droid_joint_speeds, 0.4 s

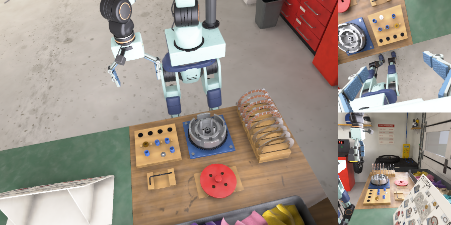R joints 12 8 -26 108 4 65 -40, 360 -242 303, 0 0 -100, 0 -100 0, 138. Torso joints 430. Base. Camera 1024 -134 903, -63 -2 -77, 13 98 -13

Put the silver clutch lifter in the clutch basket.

[0.00, 0.17, 0.01, -0.07, 0.15, -0.02, 0.13, 0.00, 0.000, 0.000, 0.000, 0.000]
